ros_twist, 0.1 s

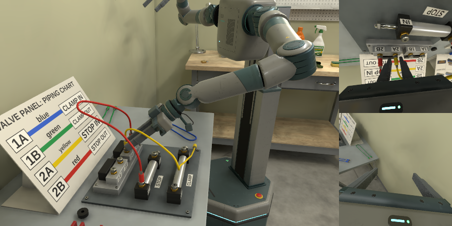R 423 -434 483, 76 14 -64, 30 -94 16, 128. L 736 474 88, 77 -15 -62, 19 98 0, 28. Base. Camera 839 1251 549, -28 -87 -41, -95 30 0

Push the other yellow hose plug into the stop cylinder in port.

right_twist: {linear: {x: 0.000, y: 0.000, z: 0.000}, angular: {x: 0.00, y: 0.00, z: 0.00}}
right_gripper: {position: 0.128}
left_twist: {linear: {x: -0.059, y: 0.012, z: 0.049}, angular: {x: 0.00, y: 0.00, z: 0.00}}
left_gripper: {position: 0.028}
cmd_vel: {linear: {x: 0.000, y: 0.000}, angular: {z: 0.00}}
